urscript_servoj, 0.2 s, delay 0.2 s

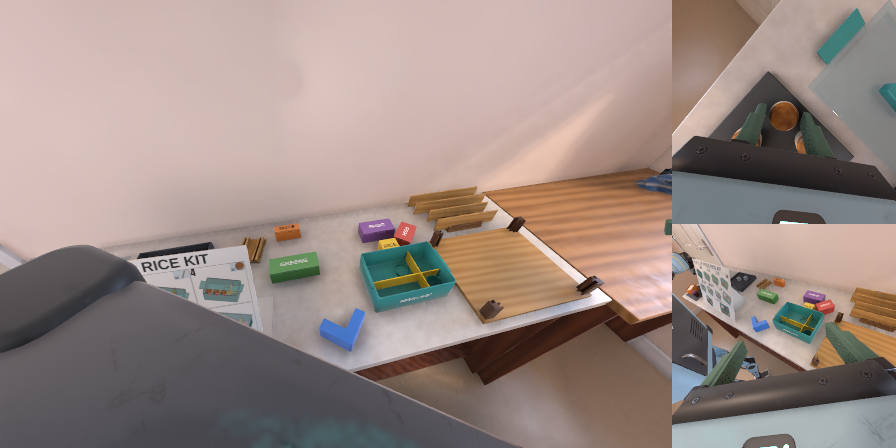R joints 47 72 -11 111 -53 76 -40, 391 -295 1244, 23 83 -50, 97 -26 0, 110. L joints 143 123 -113 43 -115 69 -10, -10 899 894, 12 25 -96, 90 -43 0, 48. Torso joints 514. Base. Camera 93 30 1445, 68 26 -68, 36 -93 0
servoj([0.8196, 1.2552, -0.1983, 1.9448, -0.9328, 1.3231, -0.6949]) # right
rq_move(0) # right
servoj([2.5016, 2.1416, -1.9721, 0.7455, -2.0020, 1.1978, -0.1744]) # left
rq_move(143) # left
set_torso([0.514])
set_base([0.000, 0.000, 0.0000])

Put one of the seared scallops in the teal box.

servoj([2.5043, 2.1395, -1.9751, 0.7409, -2.0012, 1.1967, -0.1758]) # left
rq_move(150) # left
set_base([0.000, 0.000, 0.0002])
